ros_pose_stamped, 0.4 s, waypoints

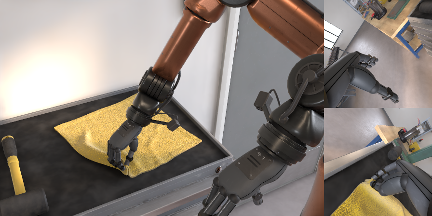R 432 -458 1008, 0 0 -100, 99 17 0, 0, tips 14 36 102, 18 49 105, 3 48 104, -10 45 103. L 424 -74 1230, 0 0 -100, -100 0 0, 81, tips 13 10 103, 18 -89 104, 3 -89 105, -11 -90 102. Camera 688 193 1661, -40 -72 -57, -88 47 2
right_pose: {position: {x: 0.4325, y: -0.4576, z: 1.0076}, orientation: {x: 0.644, y: 0.765, z: 0.001, w: 0.001}}
right_gripper: {position: 0.0000}
right_thumb: {thumb_x: 0.0136, thumb_y: 0.0361, thumb_z: 0.1020}
right_index: {index_x: 0.0178, index_y: 0.0491, index_z: 0.1050}
right_middle: {middle_x: 0.0032, middle_y: 0.0475, middle_z: 0.1039}
right_ring: {ring_x: -0.0104, ring_y: 0.0447, ring_z: 0.1026}
left_pose: {position: {x: 0.4239, y: -0.0738, z: 1.2302}, orientation: {x: 0.707, y: -0.707, z: -0.001, w: 0.000}}
left_gripper: {position: 0.0806}
left_thumb: {thumb_x: 0.0126, thumb_y: 0.0103, thumb_z: 0.1033}
left_index: {index_x: 0.0178, index_y: -0.0890, index_z: 0.1043}
left_middle: {middle_x: 0.0034, middle_y: -0.0895, middle_z: 0.1053}
left_ring: {ring_x: -0.0106, ring_y: -0.0901, ring_z: 0.1021}

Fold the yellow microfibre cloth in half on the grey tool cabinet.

right_pose: {position: {x: 0.3695, y: -0.4692, z: 1.0676}, orientation: {x: 0.646, y: 0.759, z: 0.058, w: 0.051}}
right_thumb: {thumb_x: 0.0146, thumb_y: 0.0455, thumb_z: 0.0979}
right_index: {index_x: 0.0171, index_y: 0.0410, index_z: 0.1017}
right_middle: {middle_x: 0.0033, middle_y: 0.0459, middle_z: 0.1032}
right_ring: {ring_x: -0.0104, ring_y: 0.0453, ring_z: 0.1025}
left_pose: {position: {x: 0.4229, y: -0.0735, z: 1.2304}, orientation: {x: 0.707, y: -0.707, z: 0.000, w: 0.000}}
